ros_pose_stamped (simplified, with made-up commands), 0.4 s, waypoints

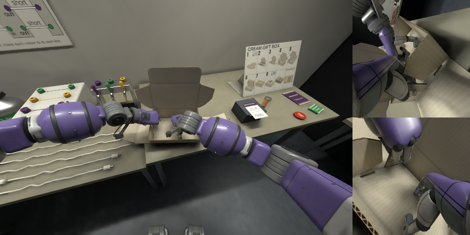R 502 -1 -1, 0 1 -100, 95 32 1, 31, tips 15 16 107, 16 79 108, 6 44 75, -10 40 66. L 531 117 43, 56 3 -83, -2 100 2, 0, tips 14 -39 124, 24 -51 124, 6 -50 124, -10 -43 56. Base. Head 0 50. Camera 154 -1 521, 65 0 -76, 0 -100 0
right_pose: {position: {x: 0.5019, y: -0.0008, z: -0.0005}, orientation: {x: -0.582, y: -0.813, z: -0.003, w: 0.000}}
right_gripper: {position: 0.0307}
right_thumb: {thumb_x: 0.0154, thumb_y: 0.0156, thumb_z: 0.1070}
right_index: {index_x: 0.0157, index_y: 0.0789, index_z: 0.1078}
right_middle: {middle_x: 0.0059, middle_y: 0.0437, middle_z: 0.0746}
right_ring: {ring_x: -0.0098, ring_y: 0.0398, ring_z: 0.0662}
left_pose: {position: {x: 0.5315, y: 0.1174, z: 0.0428}, orientation: {x: -0.008, y: 0.956, z: 0.014, w: 0.293}}
left_gripper: {position: 0.0000}
left_thumb: {thumb_x: 0.0137, thumb_y: -0.0393, thumb_z: 0.1237}
left_index: {index_x: 0.0239, index_y: -0.0511, index_z: 0.1243}
left_middle: {middle_x: 0.0064, middle_y: -0.0502, middle_z: 0.1235}
left_ring: {ring_x: -0.0101, ring_y: -0.0433, ring_z: 0.0562}
base: {forward: 0.0000, left: 0.0000, turn_left: 0.000}
head: {pan: -0.001, tilt: 0.871}

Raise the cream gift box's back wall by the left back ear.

right_pose: {position: {x: 0.4962, y: -0.0113, z: 0.0441}, orientation: {x: -0.582, y: -0.813, z: 0.005, w: 0.003}}
right_gripper: {position: 0.0343}
right_thumb: {thumb_x: 0.0157, thumb_y: 0.0147, thumb_z: 0.1077}
right_index: {index_x: 0.0141, index_y: 0.0832, index_z: 0.1104}
right_middle: {middle_x: 0.0060, middle_y: 0.0432, middle_z: 0.0748}
right_ring: {ring_x: -0.0096, ring_y: 0.0395, ring_z: 0.0666}
left_pose: {position: {x: 0.5344, y: 0.1198, z: 0.0306}, orientation: {x: -0.014, y: 0.953, z: 0.018, w: 0.301}}
left_gripper: {position: 0.0003}
left_thumb: {thumb_x: 0.0210, thumb_y: -0.0782, thumb_z: 0.1010}
left_index: {index_x: 0.0189, index_y: -0.0346, index_z: 0.1153}
left_middle: {middle_x: 0.0037, middle_y: -0.0312, middle_z: 0.1127}
left_ring: {ring_x: -0.0100, ring_y: -0.0425, ring_z: 0.0567}
base: {forward: 0.0000, left: 0.0003, turn_left: 0.000}
head: {pan: 0.001, tilt: 0.870}
